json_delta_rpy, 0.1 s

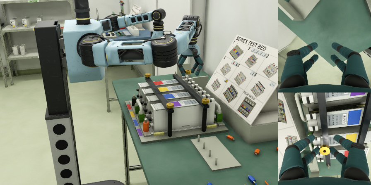R 505 -131 214, 0 0 -100, -99 10 0, 47, tips 19 -32 131, 19 31 131, -19 20 130, -19 -20 130. L 480 309 197, -1 3 -100, -67 -74 -1, 33, tips 19 25 131, 19 -25 131, -19 -25 132, -19 25 131. Base. Camera 30 -1315 645, 18 90 -39, 98 -21 -3

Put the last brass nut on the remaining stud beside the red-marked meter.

{"right": {"position": {"x": -0.2, "y": 23.1, "z": -0.7}, "rotation": {"roll": 0.1, "pitch": 0.2, "yaw": 0.8}, "grip": 0.41}}
